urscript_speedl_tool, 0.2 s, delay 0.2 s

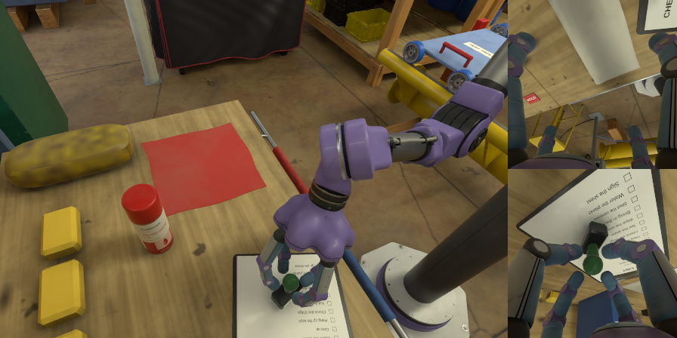R 89 539 199, -21 91 -36, 29 -30 -91, 46, tips 0 -33 179, 33 0 179, 0 33 179, -32 0 179. L 270 439 -121, 8 99 -11, -66 13 74, 195, tips 0 110 179, 110 0 179, 0 -110 179, -110 0 179. Camera 616, 3 75 66, 100 -4 0

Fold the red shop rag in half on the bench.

speedl(in_tool([-0.009, 0.008, -0.138, 0.00, 0.00, 0.00]), a=5) # right
rq_move(195) # right
set_thumb([0.000, 0.000, 0.000]) # right
set_index([0.000, 0.000, 0.000]) # right
set_middle([0.000, 0.000, 0.000]) # right
set_ring([0.000, 0.000, 0.000]) # right
speedl(in_tool([0.000, 0.000, 0.000, 0.00, 0.00, 0.00]), a=5) # left
rq_move(0) # left
set_thumb([0.000, 0.000, 0.000]) # left
set_index([0.000, 0.000, 0.000]) # left
set_middle([0.000, 0.000, 0.000]) # left
set_ring([0.000, 0.000, 0.000]) # left
